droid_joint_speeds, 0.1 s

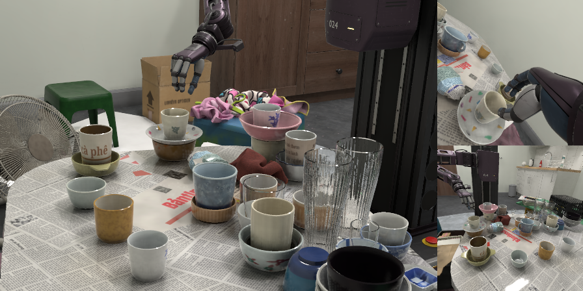R joints 91 73 -123 132 2 -36 86, 446 -172 170, 30 15 -94, 86 38 34, 30, tips 12 17 104, 20 60 105, 5 61 105, -8 34 52, -18 33 48. Torso joints 368. Camera 1148 1173 569, -48 -81 -34, -86 50 3

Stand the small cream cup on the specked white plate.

[0.54, 0.09, -0.03, 0.06, 0.84, 0.03, -0.55, 0.63, 0.000, 0.000, 0.000, 0.000, 0.000, 0.000, 0.000, 0.000, 0.000, 0.000, -0.009, 0.010, -0.004, 0.002, 0.013, 0.000]
